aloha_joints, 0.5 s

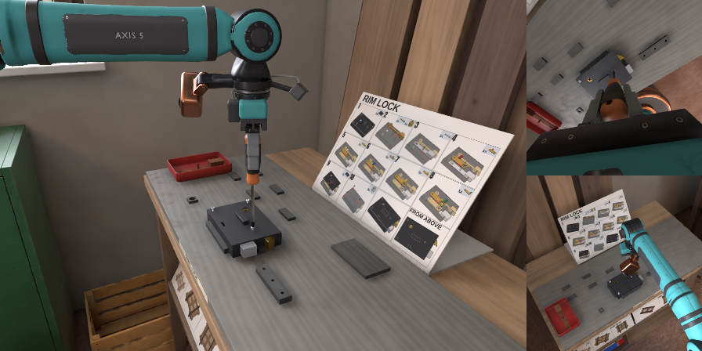R joints 7 6 85 -1 88 -166, 718 -79 209, -1 -1 -100, -35 -94 1, 33. Camera 464 -708 478, 37 84 -41, 92 -40 0
[0.116, 0.111, 1.488, -0.009, 1.544, -2.895, 0.30]

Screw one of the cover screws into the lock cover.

[0.120, 0.109, 1.496, -0.002, 1.539, -2.340, 0.21]
